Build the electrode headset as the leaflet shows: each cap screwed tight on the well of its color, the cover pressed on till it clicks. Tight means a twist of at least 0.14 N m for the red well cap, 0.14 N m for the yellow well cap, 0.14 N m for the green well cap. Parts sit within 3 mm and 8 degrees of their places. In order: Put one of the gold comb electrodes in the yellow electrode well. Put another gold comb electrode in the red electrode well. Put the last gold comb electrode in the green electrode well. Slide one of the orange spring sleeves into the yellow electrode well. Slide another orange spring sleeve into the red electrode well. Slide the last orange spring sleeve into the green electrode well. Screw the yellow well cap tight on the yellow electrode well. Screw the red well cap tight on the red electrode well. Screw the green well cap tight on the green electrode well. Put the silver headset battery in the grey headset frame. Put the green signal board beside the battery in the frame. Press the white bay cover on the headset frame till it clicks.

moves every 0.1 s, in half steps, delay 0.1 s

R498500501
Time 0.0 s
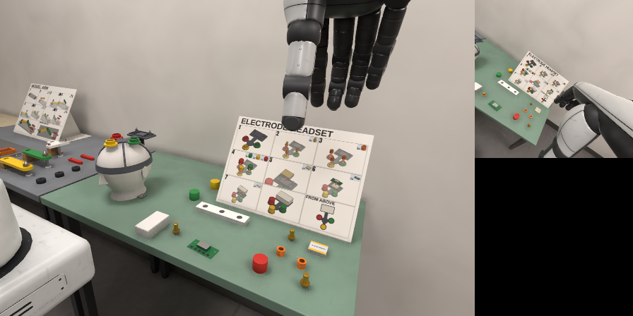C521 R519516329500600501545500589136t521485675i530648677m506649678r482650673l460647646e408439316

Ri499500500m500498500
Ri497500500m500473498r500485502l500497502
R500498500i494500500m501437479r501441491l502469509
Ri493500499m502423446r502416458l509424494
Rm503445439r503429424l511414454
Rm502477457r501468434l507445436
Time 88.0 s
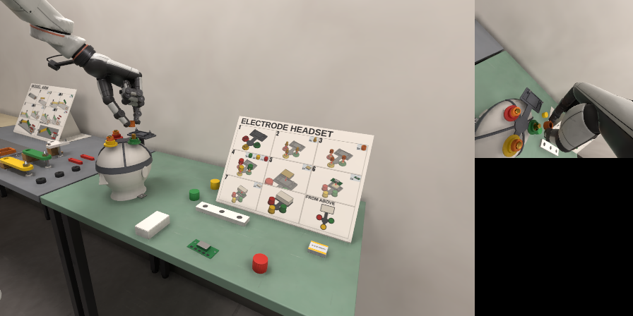C521 R417551448532593482559496581005t522547677i523582679m509564589r486561579l469559572e377445338

R501514497
R501504497
hold
hold
hold
R501498497502500499500
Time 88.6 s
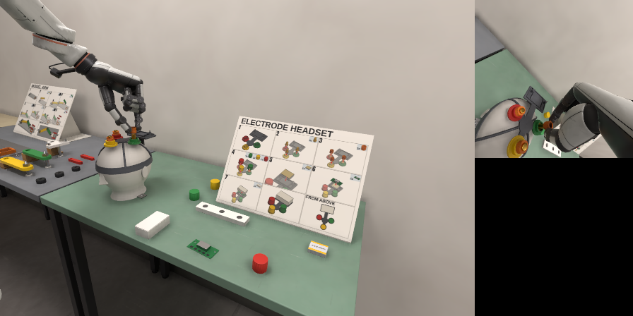C521 R417556449533593482559495581005t522547677i523582679m509564589r486561579l469559572e377446340

R501500497
R500504496
R500506496
R501506497
R501506497501500502500
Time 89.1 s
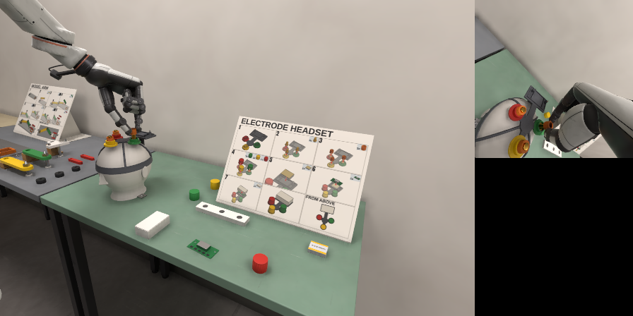C521 R417558449533593483559494581005t522547677i523582679m509564589r486561579l469559572e377446340

R505508496505500506500
R506508493509498511500
R504508494509498511500t503511497
R502506495509498509500
R501504497
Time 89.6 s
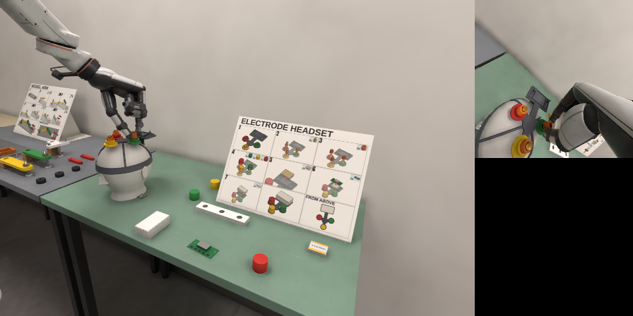C521 R417561448526596488558494581005t522547677i523582679m509564589r486561579l469559572e378445339

hold
R500502496
R500502496499500498500
R501502497496502495500
R498502501491502491500
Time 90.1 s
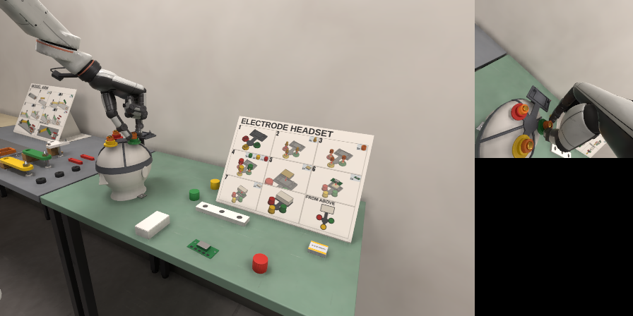C521 R418561448526596489558493581005t523547677i523582679m509564589r486561579l469559572e378445338

R496504502490502487500
R496506502492502488500
R496508502
R501498497501500502500
R503496497501500502500
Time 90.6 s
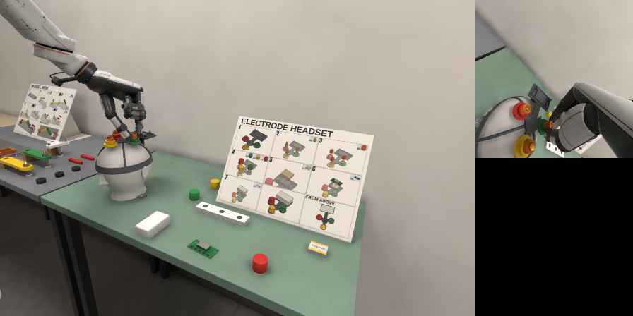C521 R417562449533593483559494581005t521547676i523582679m509564589r486561579l469559572e377447343

hold
Rt500511497
hold
hold
R499496498
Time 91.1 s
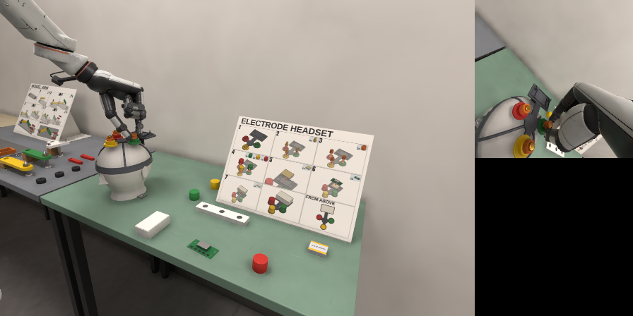C521 R417562448533593483559494581005t522547677i523582679m509564589r486561579l469559572e377447342

R500494500501500502500
R502490499502498504500
R505490496502498505500
R505490496502498505500
hold
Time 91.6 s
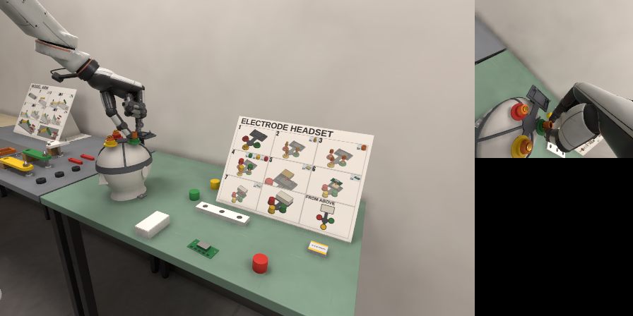C521 R418560449530594485558495581005t522547677i523582679m509564589r486561579l469559572e377446341

R501500497501500502500
hold
R500502496
R502502495
R500500496499500498500
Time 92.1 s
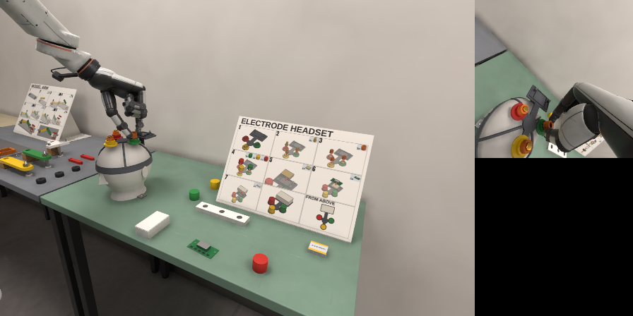C521 R417561448529595485558495581005t522547677i523582679m509564589r486561579l469559572e378446340

R500500496496500495500
R497502497494502492500
R494504501492504488500
R495504502491504489500
R498506501
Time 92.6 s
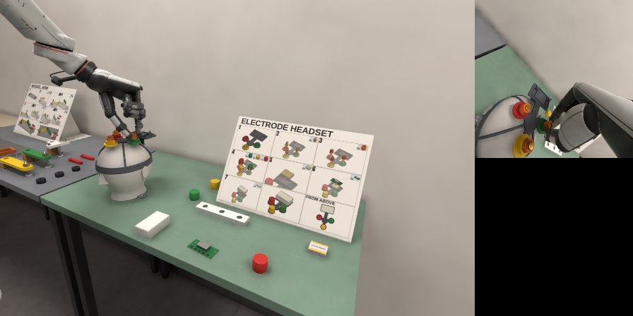C521 R417561448535591480559495580005t522547676i523582679m509564589r486561579l469559572e377447343

R499506498498500496500
hold
R501498497500500500500
hold
hold
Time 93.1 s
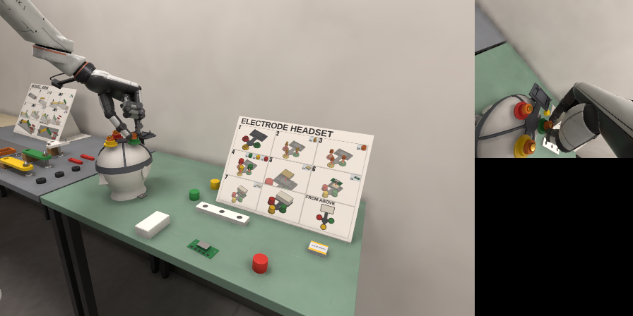C521 R417561449537590478560495580005t521547676i523582679m509564589r486561579l469559572e376449346

hold
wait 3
R502496495504498505500
R503492492510496508500
R504490489514496511500
R503490492515498513500
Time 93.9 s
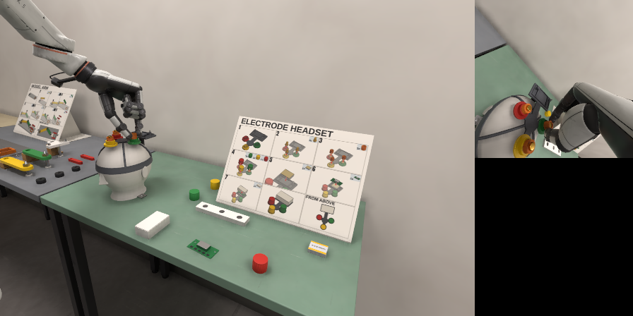C521 R417561448535592482559494581005t521547676i523582679m509564589r486561579l469559572e377447343

R504494494511498510500
R503502497
R501504497
R503502497
R503500497498502496500
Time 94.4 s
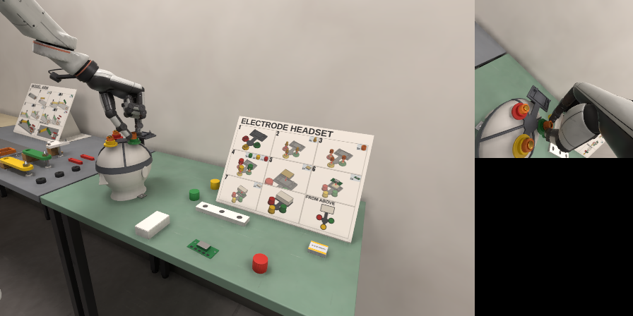C521 R417561448529595489558492581005t521547676i523582679m509564589r486561579l469559572e378445338

R499500498495502494500
R496500500493502490500
R496502502492502486500
R496504502493502490500
R499504498
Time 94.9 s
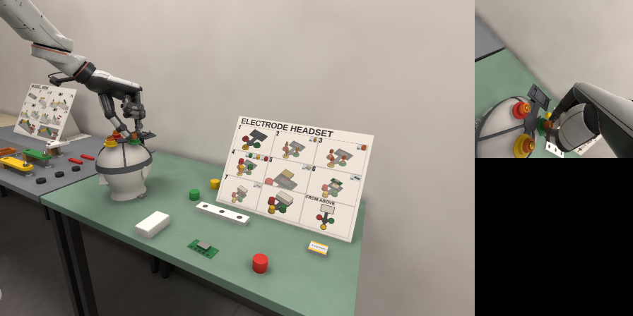C521 R417562448535592484558492581005t522547676i523582679m509564589r486561579l469559572e377447342

R501502497
R501500497
hold
hold
Rt501507498i501492497
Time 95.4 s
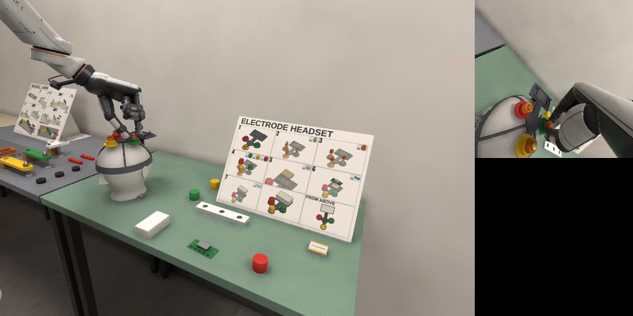C521 R417563448537591483559492581005t522547676i523582679m509564589r486561579l469559572e376448343

R501496497t500502500i500498500
Rt500499500i500501500
Rt500499500i500501500
Rt500498500i500502500
Rt500498500i499503500
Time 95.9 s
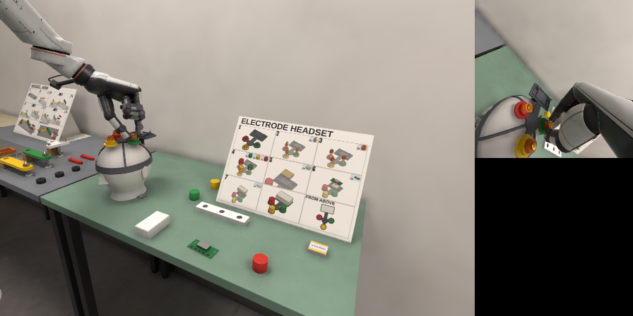C521 R417562448537591483559492581007t521545677i523584679m509564589r486561579l469559572e376448343

Rt500493499i499509499m500500503r500499502l500499502
Rt500495500i499507499m500501506r500495505l501497507
Rt500498500m500499506r500498509l500498505
R499492498m499498510r500499506l501497505
R498474496t500502500m499498508r500500503l501499506
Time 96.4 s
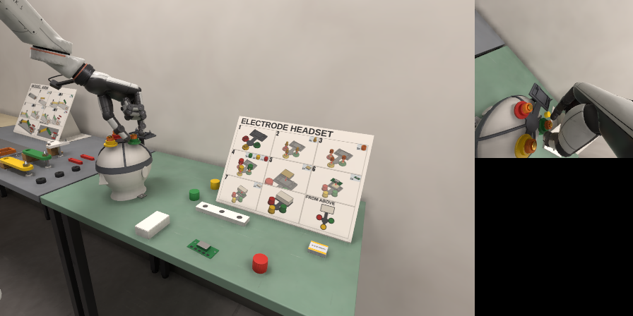C521 R417562448537591483559492581017t521539676i522592678m509564594r486557585l469557577e376448343

R502454499500498500500t500497500i500503500m499501505r500500503
R514432511498492501500t500491500i500509500m500500503r500500503l500501504
R529422526499484503500t500491500m500500503r500500503l500500503
R549430539499480503500t500494500i499506500r500500503
R567446546499480503500m500500502r500500503
